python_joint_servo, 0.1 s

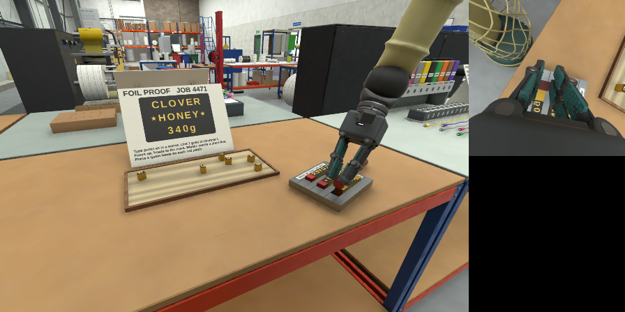R joints 150 35 -25 132 24 -29 27, 437 -371 946, -2 54 -84, 100 4 1, 20. Torso joints 707. Base. Camera 225 105 1210, 72 -55 -43, -61 -80 0
arm.servo_j([2.622, 0.609, -0.436, 2.304, 0.411, -0.504, 0.476])
arm.gripper.move(0.020)
torso.move(0.707)
base.move(0.000, 0.000, 0.000)

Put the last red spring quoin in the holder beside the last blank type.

arm.servo_j([2.607, 0.614, -0.430, 2.299, 0.412, -0.499, 0.475])
arm.gripper.move(0.015)
